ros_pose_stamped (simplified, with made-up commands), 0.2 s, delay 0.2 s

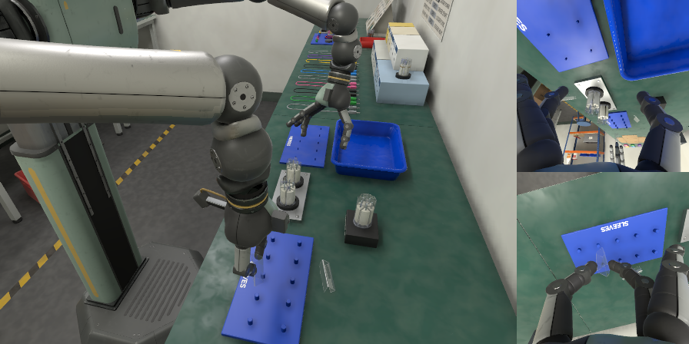R 555 -307 120, 1 10 -99, 14 98 10, 15, tips 0 -17 145, 23 94 136, 0 15 147, -23 96 135. L 630 164 106, -15 -34 -93, 92 -39 0, 105, tips 0 62 145, 23 -102 129, 0 -61 147, -23 -102 129. Base. Camera 664 -664 568, -21 79 -58, 97 24 -3
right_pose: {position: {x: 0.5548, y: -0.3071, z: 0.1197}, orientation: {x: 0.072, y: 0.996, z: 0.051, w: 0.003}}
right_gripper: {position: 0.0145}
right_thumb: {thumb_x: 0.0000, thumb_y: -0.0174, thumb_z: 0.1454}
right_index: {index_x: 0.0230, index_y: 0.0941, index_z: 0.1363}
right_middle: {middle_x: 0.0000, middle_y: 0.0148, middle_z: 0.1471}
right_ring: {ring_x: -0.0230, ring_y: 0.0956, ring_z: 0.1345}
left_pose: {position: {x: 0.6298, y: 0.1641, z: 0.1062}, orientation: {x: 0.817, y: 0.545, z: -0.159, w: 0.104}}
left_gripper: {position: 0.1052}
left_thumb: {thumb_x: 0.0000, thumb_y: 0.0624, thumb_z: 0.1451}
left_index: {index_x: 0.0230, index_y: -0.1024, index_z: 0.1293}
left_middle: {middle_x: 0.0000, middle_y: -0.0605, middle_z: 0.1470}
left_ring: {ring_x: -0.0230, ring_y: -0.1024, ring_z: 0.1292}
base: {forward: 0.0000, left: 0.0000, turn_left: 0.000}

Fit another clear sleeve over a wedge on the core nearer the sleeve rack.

right_pose: {position: {x: 0.5554, y: -0.2980, z: 0.1481}, orientation: {x: 0.087, y: 0.995, z: 0.051, w: 0.003}}
right_gripper: {position: 0.0002}
right_thumb: {thumb_x: 0.0000, thumb_y: -0.0155, thumb_z: 0.1444}
right_index: {index_x: 0.0230, index_y: 0.0984, index_z: 0.1320}
right_middle: {middle_x: 0.0000, middle_y: 0.0105, middle_z: 0.1458}
right_ring: {ring_x: -0.0230, ring_y: 0.0953, ring_z: 0.1347}
left_pose: {position: {x: 0.6297, y: 0.1639, z: 0.1064}, orientation: {x: 0.817, y: 0.545, z: -0.159, w: 0.104}}
left_gripper: {position: 0.1060}
left_thumb: {thumb_x: 0.0000, thumb_y: 0.0628, thumb_z: 0.1450}
left_index: {index_x: 0.0230, index_y: -0.1023, index_z: 0.1294}
left_middle: {middle_x: 0.0000, middle_y: -0.0613, middle_z: 0.1469}
left_ring: {ring_x: -0.0230, ring_y: -0.1023, ring_z: 0.1293}
base: {forward: -0.0001, left: 0.0002, turn_left: 0.000}
